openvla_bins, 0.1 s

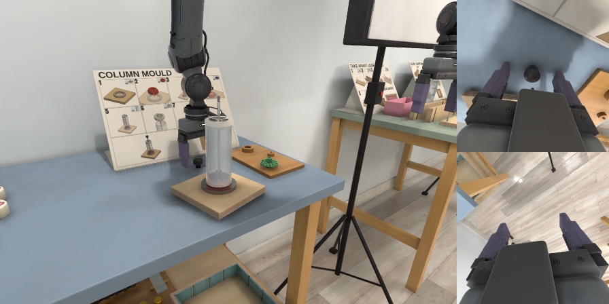R 535 -115 698, -1 94 35, 98 -6 18, 94. L -88 20 780, -1 94 35, 74 -23 64, 80. Base. Camera 320, 1 -94 -35

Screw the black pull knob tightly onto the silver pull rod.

128 128 128 128 128 128 255 128 128 128 128 128 128 109 128 128 128
